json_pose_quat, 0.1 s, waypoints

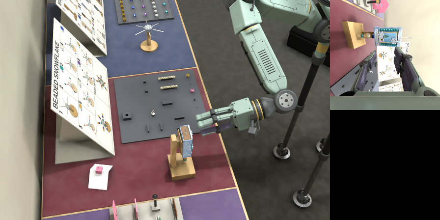R 730 310 140, 97 0 -26, 26 0 97, 48. Base. Camera 980 1059 1110, -11 -65 -75, -98 17 0
{"arm": {"position": [0.730, 0.310, 0.140], "rotation": [0.431, 0.561, 0.560, 0.431], "gripper": 0.048}, "base": [0.000, 0.000, 0.000]}

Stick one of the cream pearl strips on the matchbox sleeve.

{"arm": {"position": [0.729, 0.249, 0.120], "rotation": [0.303, 0.640, 0.638, 0.302], "gripper": 0.074}, "base": [-0.001, 0.000, 0.000]}
